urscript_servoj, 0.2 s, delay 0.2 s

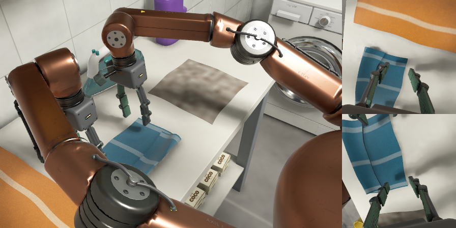R joints 135 27 -111 37 -44 99 -57, 734 29 57, -11 0 -99, 99 0 -11, 66. L joints 134 57 -111 57 -54 98 112, 734 220 58, -11 1 -99, 99 0 -11, 66. Torso joints 121. Camera 245 549 727, 41 -60 -69, -82 -57 0
servoj([2.3551, 0.4654, -1.9321, 0.6411, -0.7671, 1.7304, -0.9869]) # right
rq_move(134) # right
servoj([2.3385, 0.9899, -1.9389, 0.9996, -0.9391, 1.7092, 1.9559]) # left
rq_move(133) # left
set_torso([0.121])

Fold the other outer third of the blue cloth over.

servoj([2.3372, 0.4728, -1.9294, 0.6758, -0.7780, 1.6948, -0.9737]) # right
rq_move(135) # right
servoj([2.3166, 1.0008, -1.9347, 1.0297, -0.9454, 1.6717, 1.9570]) # left
